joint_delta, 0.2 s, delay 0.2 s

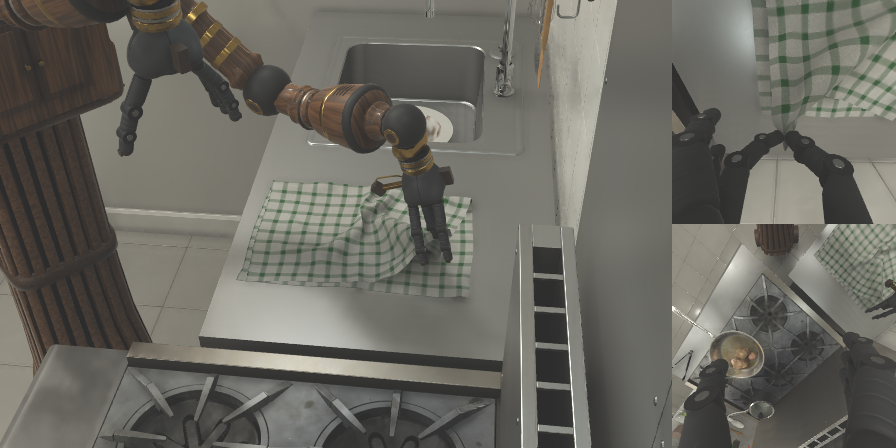R joints 110 -22 7 8 -115 -65, 666 29 583, 0 0 -100, 0 100 0, 126, tips 0 -75 145, 23 74 147, 0 74 147, -23 74 147. L joints 35 25 67 12 -90 -59, 663 506 142, 21 20 -96, -67 74 1, 0, tips 0 11 146, 23 -77 145, 0 -7 148, -23 -77 145. Torso joints 938. Camera 1598 -367 1225, -63 43 -64, 59 80 -4

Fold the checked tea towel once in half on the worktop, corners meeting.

R497500505499497500500 L529468387447619493500t500480490i500500500m500529483r500500500
